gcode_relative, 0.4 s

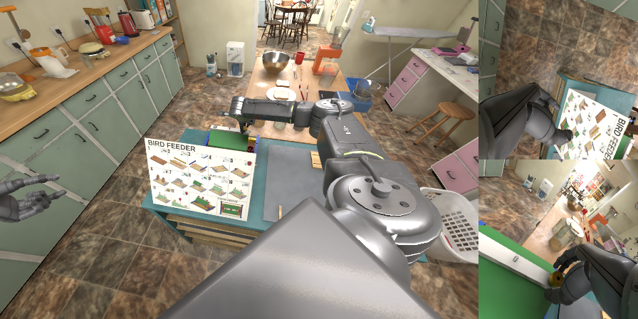R 587 -404 169, 0 0 -100, 55 -84 0, 37, tips 13 15 104, 20 64 106, 5 64 106, -8 34 54, -18 34 49. L 505 202 355, 22 -89 -40, 2 -41 91, 25, tips 13 -13 105, 13 -66 106, 6 -37 62, -8 -34 56, -18 -33 50. Base. Head -35 52. Camera 116 -43 685, 50 -35 -79, -57 -82 0

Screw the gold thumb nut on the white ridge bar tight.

T1 G91 G1 X0.2 Y1.9 Z0.1 A-0.1 B0.2 C36.1 S37.8
T1 M100 (ring) 0.0 -1.0 0.8
T1 M100 (little) 0.9 -1.2 1.9
T2 G91 G1 X-0.2 Y0.0 Z0.1 A0.0 B0.0 C0.0 S25.4
